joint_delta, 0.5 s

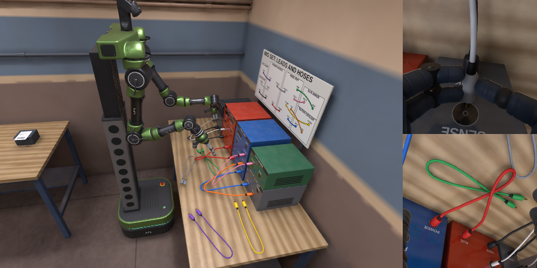R joints 13 -16 130 -8 -71 -142, 437 -281 200, 22 22 -95, -71 70 0, 126, tips 0 -75 146, 12 74 147, -12 74 147. L joints -9 24 71 -38 -92 -80, 641 196 115, 16 -5 -99, 0 100 -5, 9, tips 0 13 128, 12 -13 130, -12 -13 130. Torso joints 716. Base. Camera 155 -1332 1061, 20 80 -56, 98 -21 4

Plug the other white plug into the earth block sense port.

Rt500500500i500500500m500500500 L500506494501506499491t500497499i500503499m500502499 B500500500
